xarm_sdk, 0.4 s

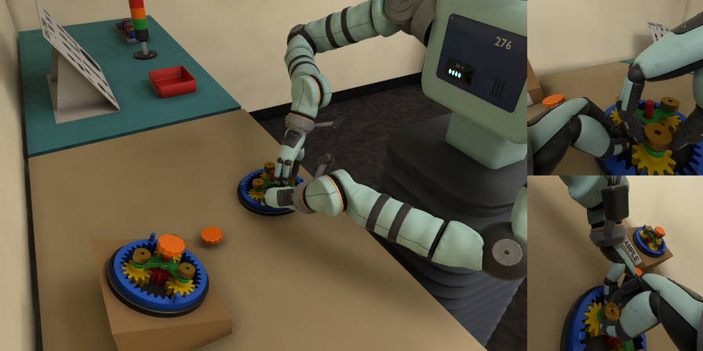R 383 -161 52, -1 0 -100, 88 48 -1, 20, tips 12 23 104, 18 56 105, 4 55 104. L 426 -149 17, -24 -65 -73, -93 36 -1, 0, tips 14 -30 104, 13 -48 106, 5 -37 63. Base. Camera 765 490 620, -35 -72 -60, -90 44 0
right.set_servo_cartesian([382.7, -161.2, 51.6, -179.5, -0.2, 118.4])
right.set_gripper_position(208)
right.move_thumb(11.8, 23.3, 104.2)
right.move_index(17.7, 56.2, 104.8)
right.move_middle(3.5, 55.0, 104.3)
left.set_servo_cartesian([426.5, -148.5, 16.8, -179.2, -43.5, -111.6])
left.set_gripper_position(0)
left.move_thumb(13.9, -29.9, 104.4)
left.move_index(13.3, -48.1, 105.5)
left.move_middle(4.5, -36.6, 62.9)
base.move(0.0, 0.0, 0.0)

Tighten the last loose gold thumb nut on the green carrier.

right.set_servo_cartesian([383.7, -161.3, 51.7, -179.7, 0.0, 136.8])
right.set_gripper_position(272)
right.move_thumb(11.4, 20.4, 104.3)
right.move_index(17.7, 58.5, 104.9)
right.move_middle(3.4, 58.4, 104.6)
left.set_servo_cartesian([425.9, -148.5, 6.4, -179.6, -42.9, -111.3])
left.set_gripper_position(52)
left.move_thumb(3.9, -27.9, 104.4)
left.move_index(12.2, -53.5, 107.0)
left.move_middle(4.5, -36.5, 62.9)
base.move(-0.1, 0.0, 0.0)
